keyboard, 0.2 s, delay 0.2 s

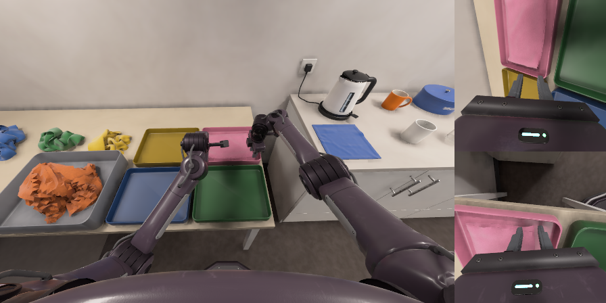R 134 648 532, -2 99 11, 19 12 -97, 31. L -94 534 457, 1 81 59, -1 59 -81, 30. Base. Head 0 50. Camera 682, 0 77 64, 100 0 0

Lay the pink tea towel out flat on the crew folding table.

R> a1 f6 k1 e1 z5
